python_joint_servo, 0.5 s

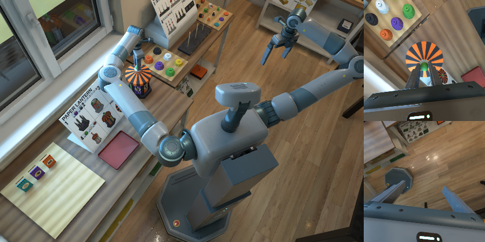R joints 13 112 12 120 -58 100 -148, 361 -484 475, 0 0 -100, 0 -100 0, 128. L joints 95 20 -99 65 -83 85 -45, 752 146 239, 0 0 -100, -100 -2 0, 26. Torso joints 735. Base. Camera -291 456 1490, 42 -28 -87, -41 -91 9
right.servo_j([0.230, 1.954, 0.208, 2.090, -1.016, 1.745, -2.578])
right.gripper.move(0.128)
left.servo_j([1.659, 0.354, -1.725, 1.132, -1.445, 1.489, -0.784])
left.gripper.move(0.026)
torso.move(0.735)
base.move(0.000, 0.000, 0.000)

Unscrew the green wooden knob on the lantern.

right.servo_j([0.232, 1.955, 0.209, 2.088, -1.013, 1.747, -2.579])
left.servo_j([1.692, 0.351, -1.789, 1.139, -1.396, 1.455, 0.402])
left.gripper.move(0.000)
torso.move(0.734)
